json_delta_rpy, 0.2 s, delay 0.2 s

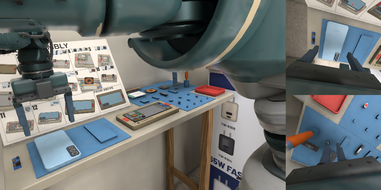R 495 -244 46, -3 -3 -100, -69 73 0, 20. L 362 341 74, 0 0 -100, 1 -100 0, 92. Base. Camera -116 395 271, 77 -56 -31, -60 -80 -6

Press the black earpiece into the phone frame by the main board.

{"right": {"position": {"x": 2.5, "y": -6.4, "z": -7.2}}}
